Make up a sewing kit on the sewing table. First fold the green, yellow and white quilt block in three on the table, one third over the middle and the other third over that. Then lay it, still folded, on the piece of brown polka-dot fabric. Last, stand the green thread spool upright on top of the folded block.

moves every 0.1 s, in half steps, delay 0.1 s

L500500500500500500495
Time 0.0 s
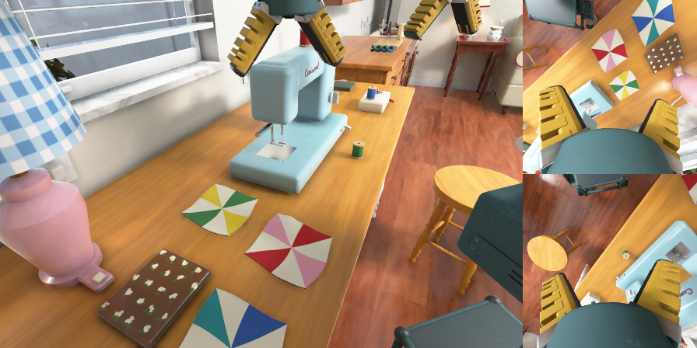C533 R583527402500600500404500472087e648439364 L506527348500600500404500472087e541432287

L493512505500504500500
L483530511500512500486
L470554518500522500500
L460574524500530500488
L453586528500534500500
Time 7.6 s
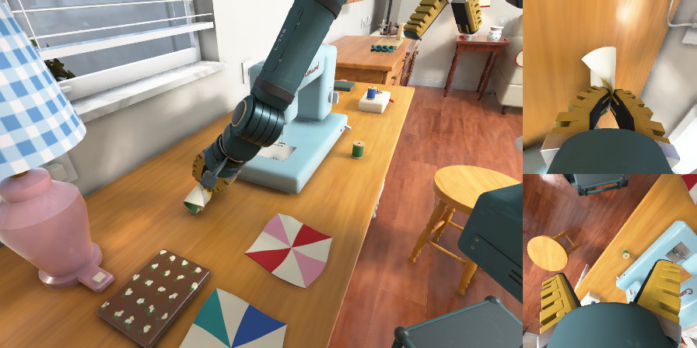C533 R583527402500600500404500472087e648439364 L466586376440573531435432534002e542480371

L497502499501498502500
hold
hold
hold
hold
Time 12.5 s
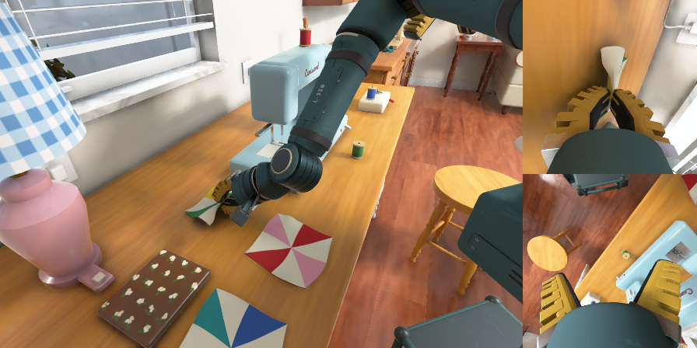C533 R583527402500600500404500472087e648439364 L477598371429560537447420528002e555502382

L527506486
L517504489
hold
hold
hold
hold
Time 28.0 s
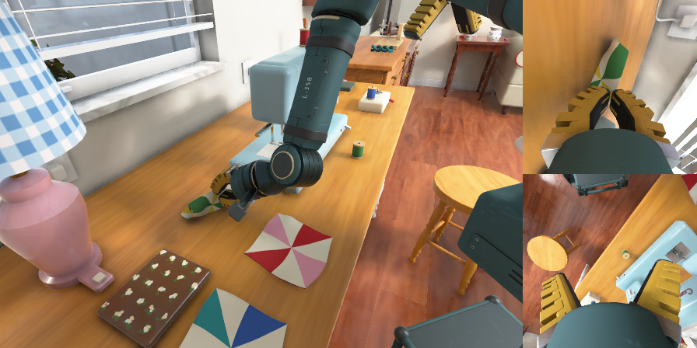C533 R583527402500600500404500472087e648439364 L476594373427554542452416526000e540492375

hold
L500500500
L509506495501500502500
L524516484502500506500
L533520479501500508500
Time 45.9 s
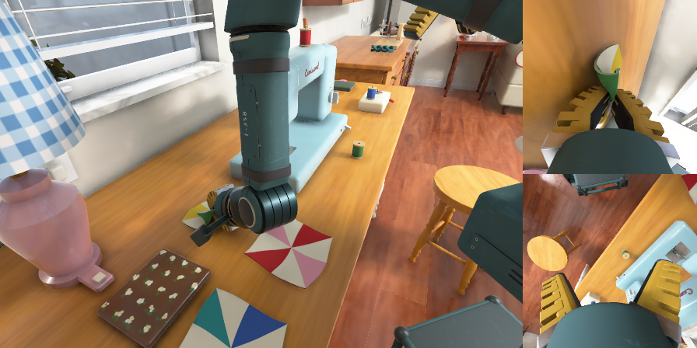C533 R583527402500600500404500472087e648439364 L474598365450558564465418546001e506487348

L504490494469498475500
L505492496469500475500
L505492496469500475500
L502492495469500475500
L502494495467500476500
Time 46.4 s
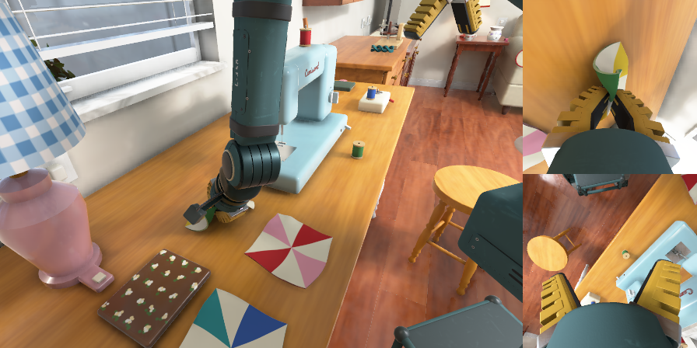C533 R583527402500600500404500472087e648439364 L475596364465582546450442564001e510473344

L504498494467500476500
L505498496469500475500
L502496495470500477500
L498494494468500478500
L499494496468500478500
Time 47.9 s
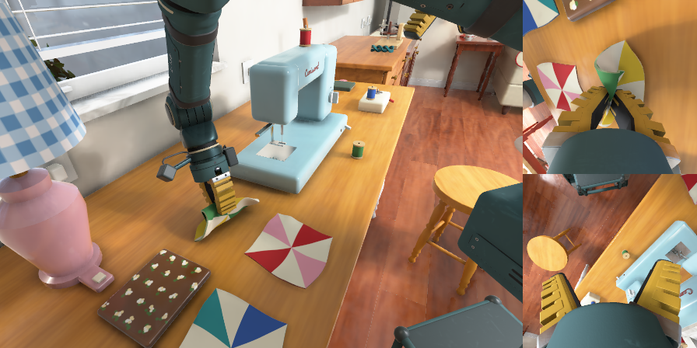C533 R583527402500600500404500472087e648438364 L476594362526591467444542572001e494488329

L495506508471500479500
L492508512473500478500
L489508511473500480500
L490510512477502483500
L489510515480502486500
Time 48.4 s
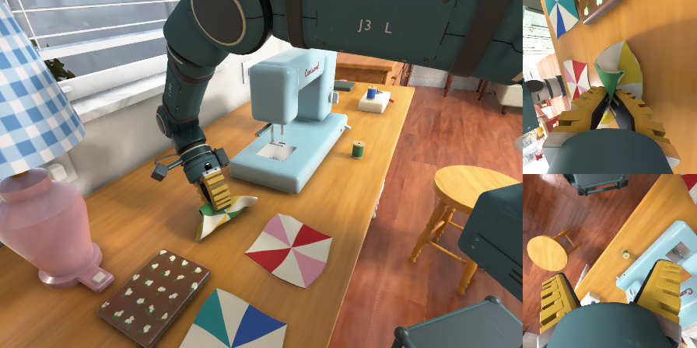C533 R583527402500600500404500472087e648438364 L474595364543573446455569557001e494507339

L490510514482500487500
L495506508
L499502503497500497500
hold
hold
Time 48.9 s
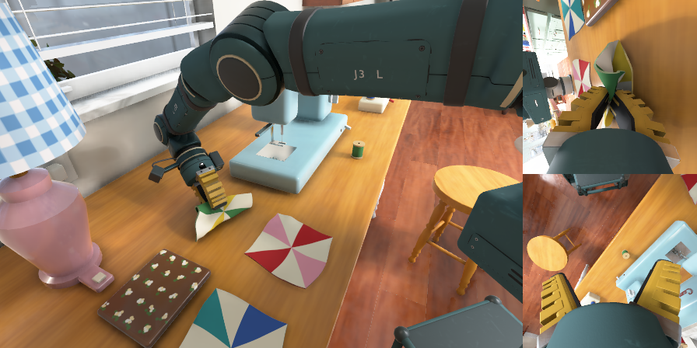C533 R583527402500600500404500472087e648438364 L472597367548562438462579549001e497522345

hold
hold
L500500500
hold
hold
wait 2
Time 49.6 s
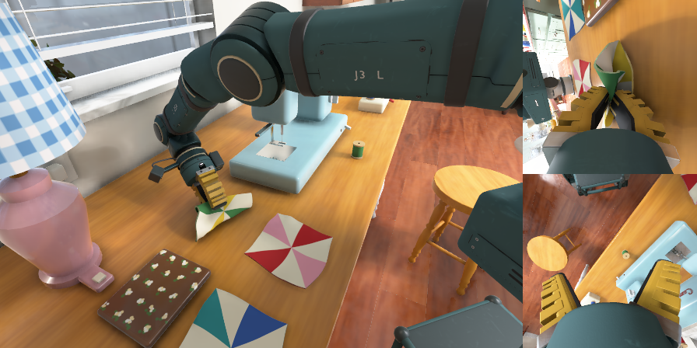C533 R583527402500600500404500472087e648438364 L472597367548562438462579549001e497522345

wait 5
L501498497503494497500
L502498495509486495500
L505498490512482491500
L506498487514480491500
L508498486513480489500
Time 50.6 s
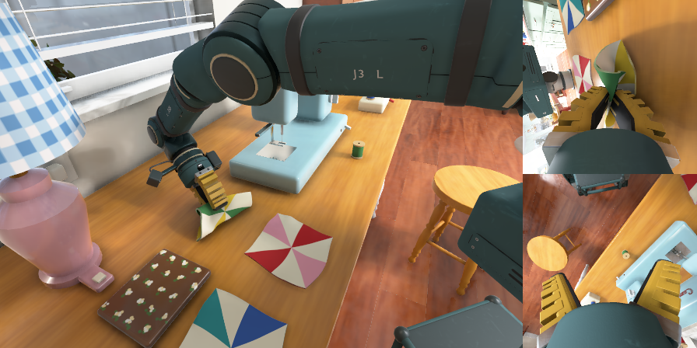C533 R583527402500600500404500472087e648438364 L473597366555563445461578550001e495521341

L509498484510480488500
L511502483507486491500
L511502485
L507500491502498499500
hold
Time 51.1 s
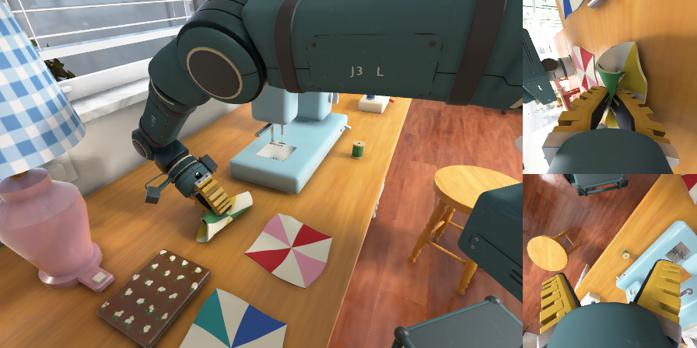C533 R583527402500600500404500472087e648439364 L475597362566562458460577550001e491517334

hold
hold
hold
hold
hold
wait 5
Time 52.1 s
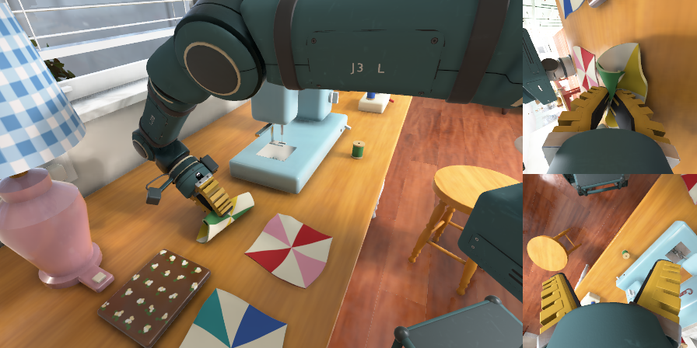C533 R583527402500600500404500472087e648438364 L476597362567562459460577551001e491516333

hold
hold
hold
hold
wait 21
L494502502499496498500
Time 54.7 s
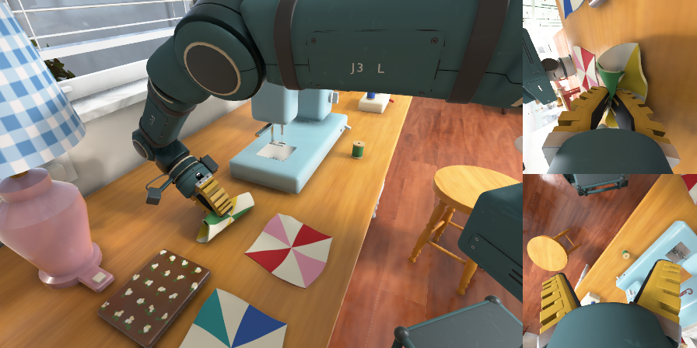C533 R583527402500600500404500472087e648438364 L475597362567562459460577551001e491516333

L489502506497492497500
L487506511496490495500
L489506511497490497500
L494504507
L498502501499498498500
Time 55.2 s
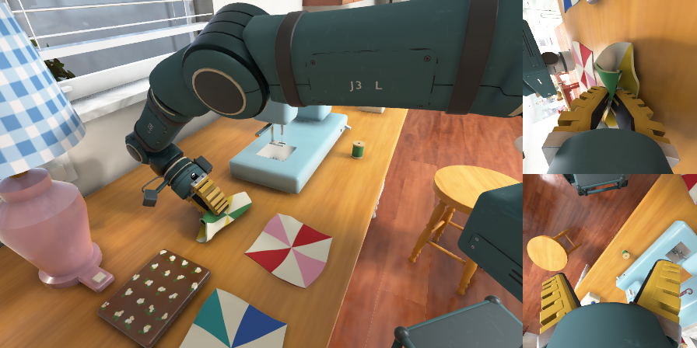C533 R583527402500600500404500472087e648439364 L473598363571559462459579546001e491523335

hold
L500500500
hold
hold
hold
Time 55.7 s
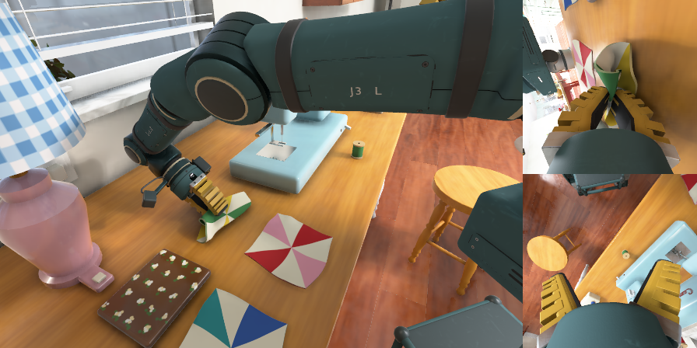C533 R583527402500600500404500472087e648438364 L473598364572559462459579546001e492524335

hold
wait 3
L502494499501500502519
L504488499
L503488501
L497494503
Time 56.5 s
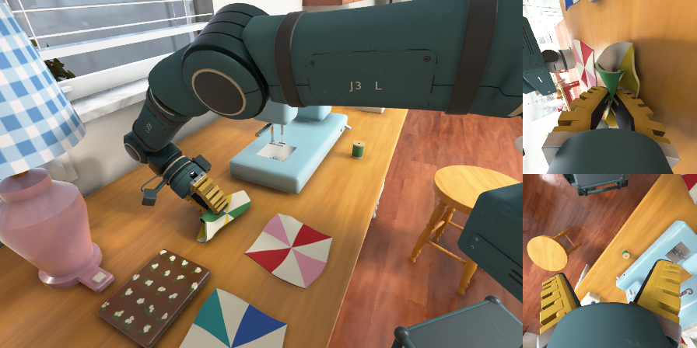C533 R583527402500600500404500472087e648438364 L473596364571560462459579546001e491521334

L489496511503500503500
L483496517505500507500
L482492520511500513500
L482486520516502520500
L485474512519500523500
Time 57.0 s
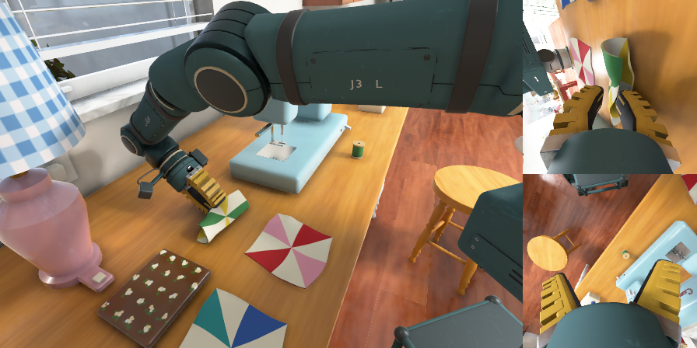C533 R583527402500600500404500472087e648439364 L470595367568564465455574549021e492521335

L492466507520498525500
L497470503511486524500
L500480500501474519504
L499488498496466517500
L501490497493466515508
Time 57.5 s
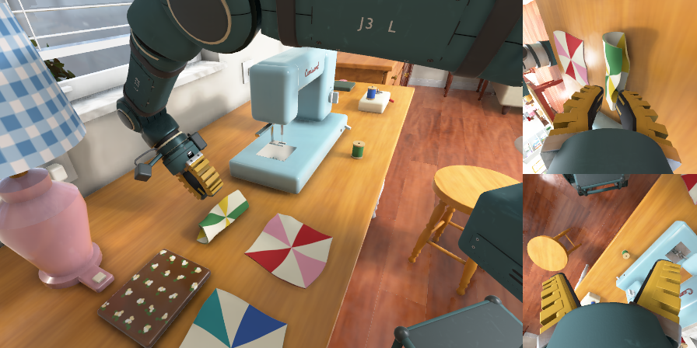C533 R583527402500600500404500472087e648439364 L469588369556580478437558551021e490502329

L504490499493466515500
L504490499496466517500
L501490497496466517500
L502490495494466517505
L505490496495466515500
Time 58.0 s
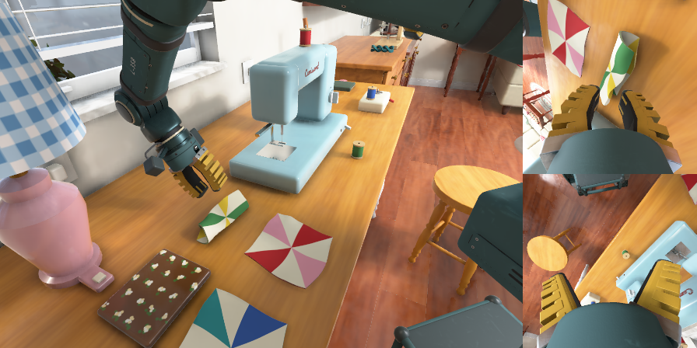C533 R583527402500600500404500472087e648439364 L469586368548587490417549526030e491491325

L505490496495466515500
L504492494494466517500
L507492495494466517505
L509494495495466515500
L508496493495468515500
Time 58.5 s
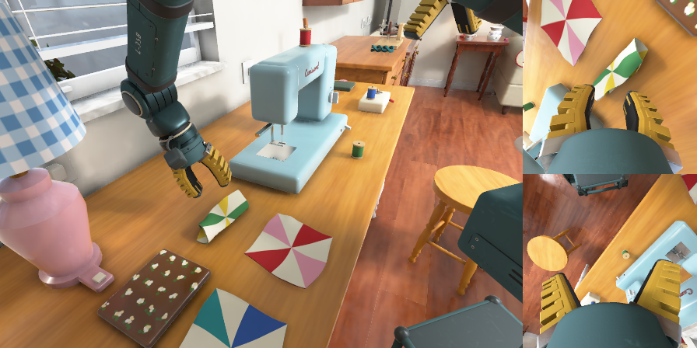C533 R583527402500600500404500472087e648439364 L470584367537593498407536495043e495480323

L508496493494466517500
L507496495494466517505
L509496495496466517500
L508498493495468515500
L508498493493466515500
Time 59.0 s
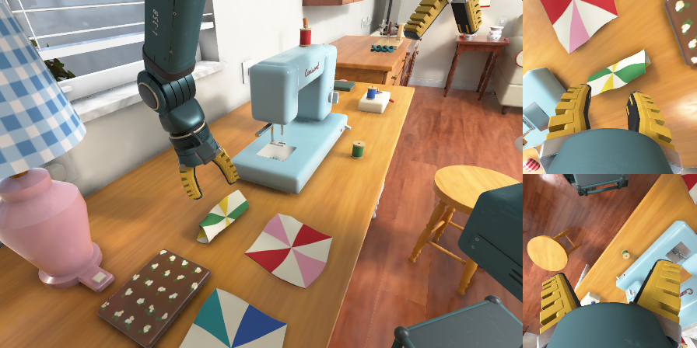C533 R583527402500600500404500472087e648439364 L473583365522597503409522465050e499471323

L508498493493466515505
L508496493494466517500
L508498493494466517500
L508498493496466517500
L506498493495470515500
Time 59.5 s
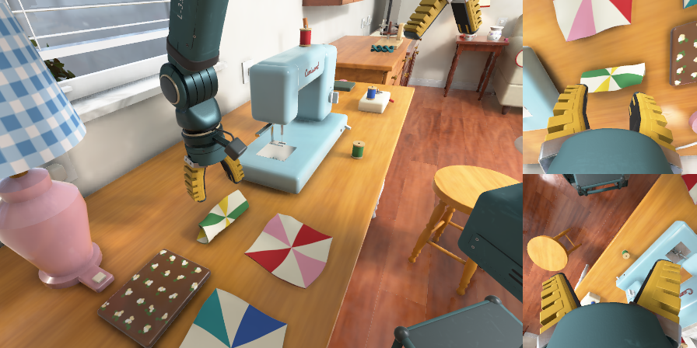C533 R583527402500600500404500472087e648438364 L475582363507600502422507438056e506465328

L503498497495480510500
L502500499498492505503
hold
hold
hold
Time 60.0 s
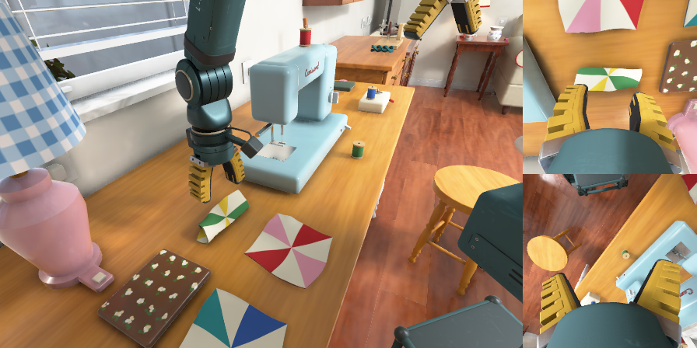C533 R583527402500600500404500472087e648439364 L475582362499600500432499426056e510462331

hold
hold
hold
L497516503499494498500
L496534506499488498500
L494546507501484497500
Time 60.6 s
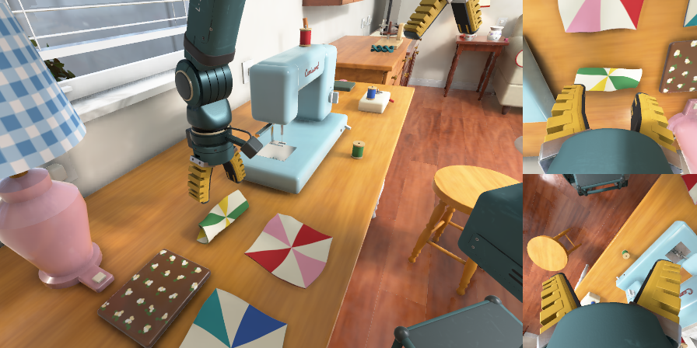C533 R583527402500600500404500472087e648438364 L475583362500600500433500426061e510463332

L494548507502482499500
L495546504500488500500
L497546503500494500500
L498542501
L500536500
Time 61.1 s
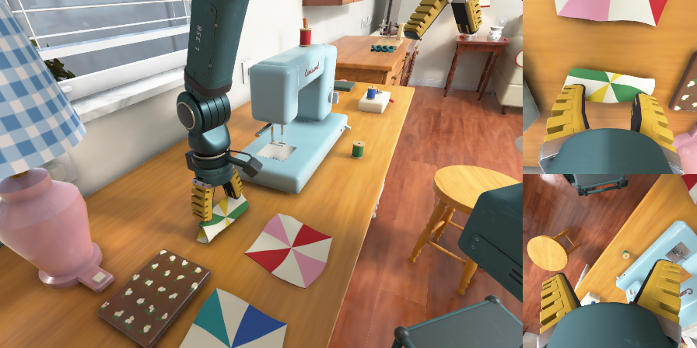C533 R583527402500600500404500472087e648438364 L474595364501600500442500418061e506473337

L502528499
L500520500
L500514500
L500508500
hold
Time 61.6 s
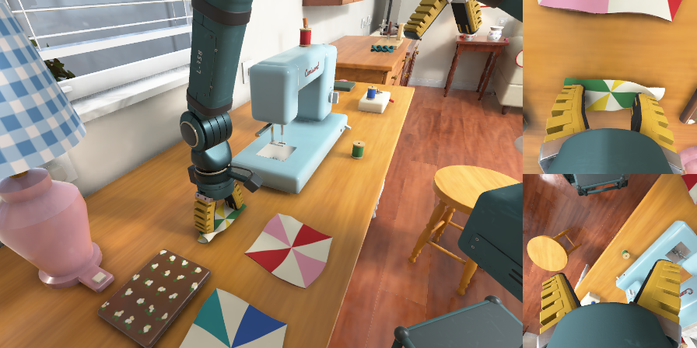C533 R583527402500600500404500472087e648438364 L474602364501600500442501418061e504478339

hold
L500506500
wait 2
L500486500
L500468500
L498464501500506500500
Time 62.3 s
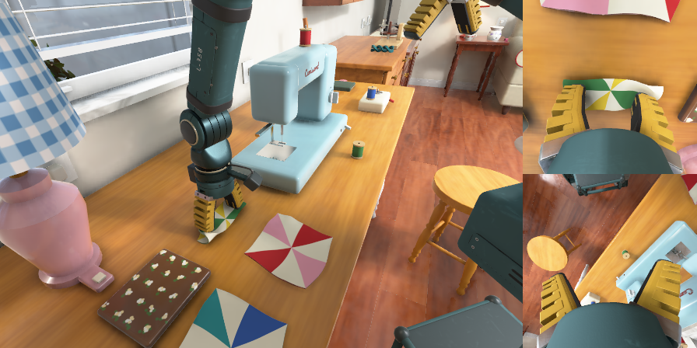C533 R583527402500600500404500472087e648439364 L474600364501600500442500418060e504477338

L500472500500514500497
L500484500498524501500
L499492498498526501500
hold
hold
